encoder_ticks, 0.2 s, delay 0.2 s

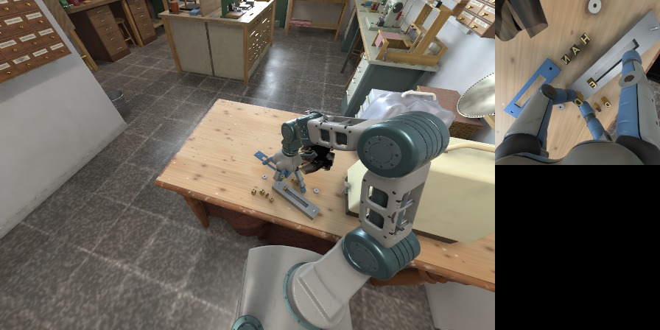R joints 48 -84 20 110 0 50 -109, 467 94 87, 0 0 -100, -82 57 0, 13, tips 0 -15 157, 106 0 152, 0 17 157, -104 0 153. Torso joints 537. Camera 13 175 722, 61 10 -79, 17 -99 0
2589,1093,2274,3298,2047,2620,806,13,0,-15,157,106,0,152,0,17,157,-104,0,153,537

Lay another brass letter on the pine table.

2441,1241,2427,3082,2049,2682,806,0,0,-6,152,105,0,153,0,3,150,-98,0,156,537
